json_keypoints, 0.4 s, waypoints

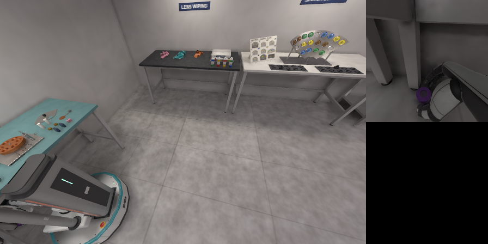R 848 20 25, 30 45 -84, 88 -48 6, 63, tips 22 24 177, 33 108 178, 9 108 177, -14 57 94, -30 56 85. Base. Camera -972 333 1618, -3 -68 -73, -99 11 -6
{"arm": {"points": [811.9, -33.8, 125.4, 812.2, 40.4, 22.4, 884.7, 0.6, 27.2], "thumb": [21.6, 24.1, 176.5], "index": [33.4, 108.2, 178.0], "middle": [8.7, 108.2, 177.4], "ring": [-14.3, 57.3, 93.7], "little": [-30.2, 55.6, 84.5]}, "base": [0.0, 0.0, 0.000]}

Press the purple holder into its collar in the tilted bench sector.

{"arm": {"points": [803.9, -29.3, 122.8, 804.3, 44.8, 19.6, 877.3, 4.5, 24.7], "thumb": [21.7, 24.0, 176.5], "index": [33.4, 108.4, 178.0], "middle": [8.7, 109.3, 177.9], "ring": [-14.4, 57.4, 92.9], "little": [-29.8, 55.5, 84.6]}, "base": [0.1, 0.0, 0.000]}
